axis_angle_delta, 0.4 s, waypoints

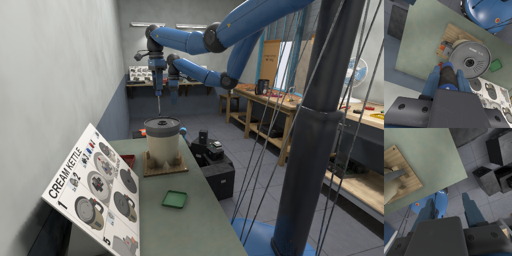R 454 -419 245, 0 0 -100, -14 -99 0, 57. L 534 -231 360, -2 1 -100, -41 91 2, 33. Base. Camera 480 738 507, -10 -93 -35, -99 11 1

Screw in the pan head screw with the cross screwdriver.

right position: 0.1 0.0 0.0; rotation: -0.41 0.08 0.91 0.6
left position: -0.1 0.0 0.5; rotation: 0.95 -0.29 0.09 0.6; gripper: 0.0
base: -0.1 -0.1 0.0
